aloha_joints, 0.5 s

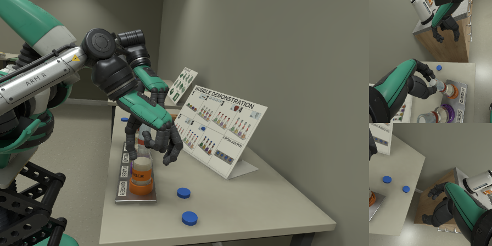R joints 122 96 -71 122 84 -91 37, 447 -398 1016, 0 0 -100, 98 -21 0, 52, tips 15 13 124, 24 80 125, 6 80 125, -10 40 66, -21 39 59. L joints 141 3 -92 84 106 -61 36, 453 -207 1040, -4 -4 -100, -64 77 0, 18, tips 15 -29 125, 24 -62 125, 6 -62 125, -10 -43 56, -22 -42 51. Torso joints 129. Base. Camera 385 -835 1231, 26 92 -30, 96 -24 12
[2.459, 0.061, -1.603, 1.471, 1.851, -1.060, 0.635, 0.19, 0.015, -0.029, 0.125, 0.024, -0.062, 0.125, 0.006, -0.062, 0.125, -0.010, -0.043, 0.056, -0.022, -0.042, 0.051, 2.129, 1.667, -1.235, 2.137, 1.473, -1.583, 0.645, 0.54, 0.015, 0.013, 0.124, 0.024, 0.080, 0.125, 0.006, 0.080, 0.125, -0.010, 0.040, 0.066, -0.021, 0.039, 0.059, 0.129, 0.000, 0.000, 0.000]

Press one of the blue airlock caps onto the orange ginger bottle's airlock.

[2.475, 0.178, -1.618, 1.471, 1.882, -1.104, 0.578, 0.47, 0.015, -0.015, 0.124, 0.024, -0.079, 0.125, 0.006, -0.079, 0.125, -0.010, -0.040, 0.063, -0.021, -0.039, 0.058, 1.967, 1.535, -1.355, 2.103, 1.293, -1.379, 0.771, 0.58, 0.015, 0.011, 0.124, 0.023, 0.082, 0.125, 0.006, 0.082, 0.125, -0.010, 0.040, 0.066, -0.021, 0.039, 0.059, 0.129, 0.000, 0.000, 0.000]
